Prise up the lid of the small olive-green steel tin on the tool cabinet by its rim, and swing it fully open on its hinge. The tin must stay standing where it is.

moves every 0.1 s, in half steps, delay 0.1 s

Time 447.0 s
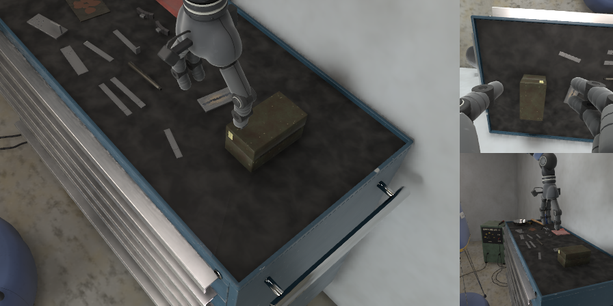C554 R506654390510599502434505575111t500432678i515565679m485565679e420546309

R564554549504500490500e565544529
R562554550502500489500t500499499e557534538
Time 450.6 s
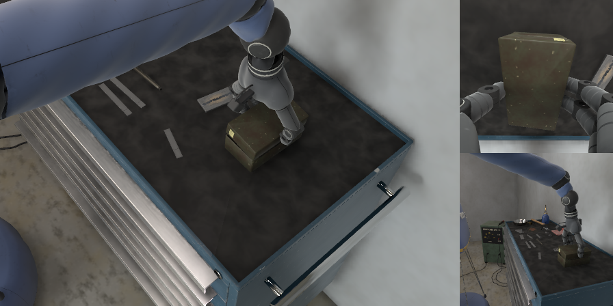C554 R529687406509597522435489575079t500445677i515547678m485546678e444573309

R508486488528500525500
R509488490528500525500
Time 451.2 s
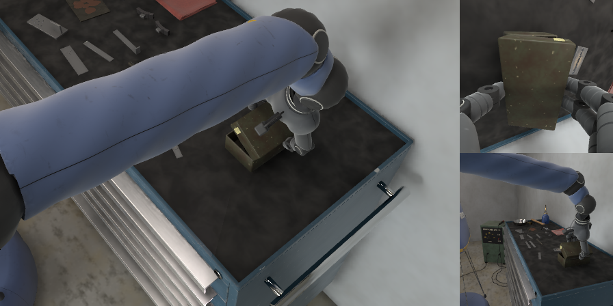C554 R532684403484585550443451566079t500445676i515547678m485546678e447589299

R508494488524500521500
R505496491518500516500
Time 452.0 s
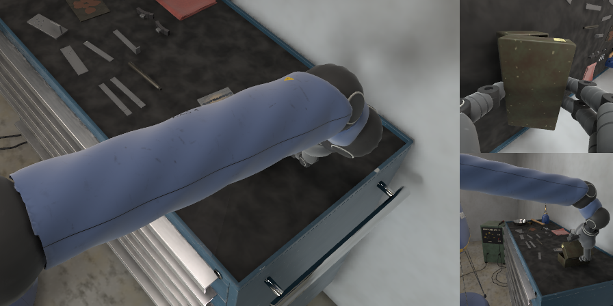C554 R534683400473573563451434556079t500445676i515547678m485546678e449596296

R496492499491500495500t500498500i500502500m500502500
R494490500485500489500t500497500i500502500m500502500
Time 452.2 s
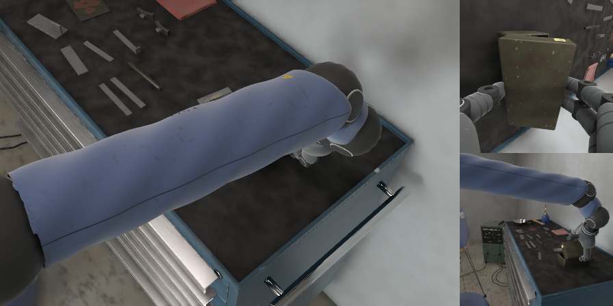C554 R534682400474575561450436558082t500445676i515549679m485548679e449595297

R492490503479500484500t500496500i500503499m500503499
R490492505478500480500t500493500i500510500m500511500
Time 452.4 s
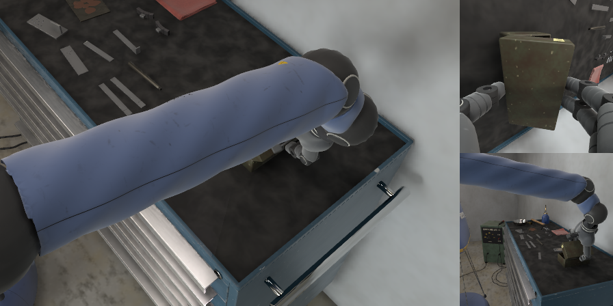C554 R533682400479580556447443562085t500442676i515550678m485549678e448591298

R489496509476500479500t500486500i500517500m500517500
R491502508473500479500t500485500m500515500
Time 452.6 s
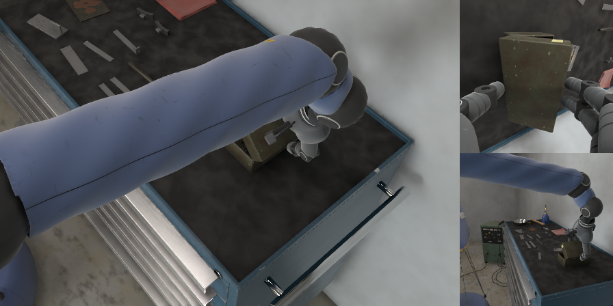C554 R533682401485586549443452567099t500436677i515558678m485557678e446586300

R492504506473500479500t500494500
R493504505475500477500t500501500
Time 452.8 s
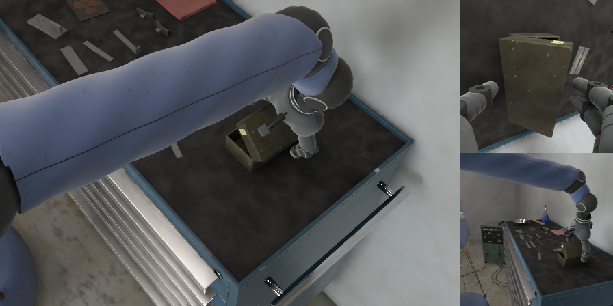C554 R533683401491591540440463571115t500428677i515565678m485565678e445581303

R496504499475500477500t500504500
R500500494475500477500
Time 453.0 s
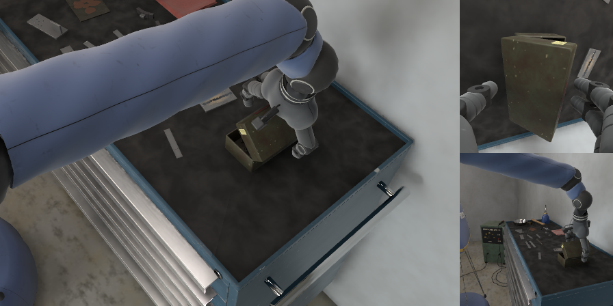C554 R533684401499595532437475573113t500431677i515566678m485566678e444576306

R505496491475500477500
R512492487476500479500
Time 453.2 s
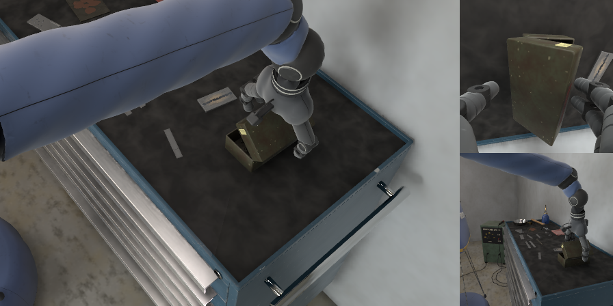C554 R534685400507597523435486575112t500432677i515566678m485566678e443571309

R517486478485500487500
R521478470
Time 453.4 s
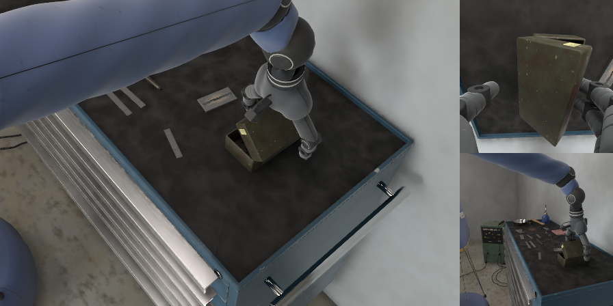C554 R536684398512598517435495576112t500432677i515566678m485566678e442568312

R522470469
R524468470
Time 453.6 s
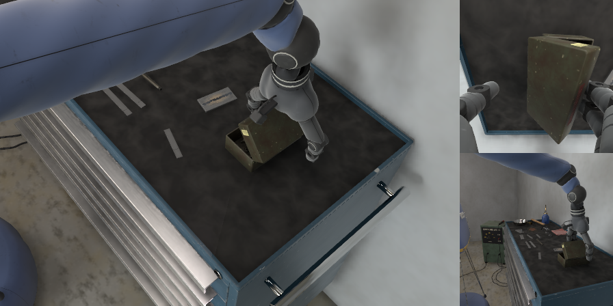C554 R539681394512598517435495576113t500432677i515566678m485567678e442567311

R522470472
R522474472
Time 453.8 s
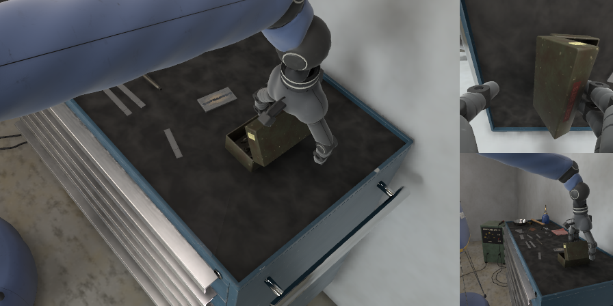C554 R541678391512598517435495576113t500432677i515566678m485567678e441567312

R521480473
R520486475m500498500
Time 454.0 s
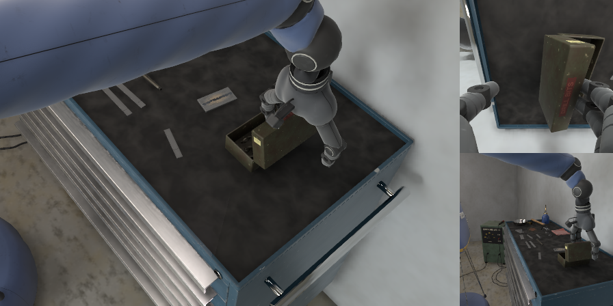C554 R544676388512598517435495576113t500432677i515566678m485567678e441566312

R516490479m500499500
R511492485
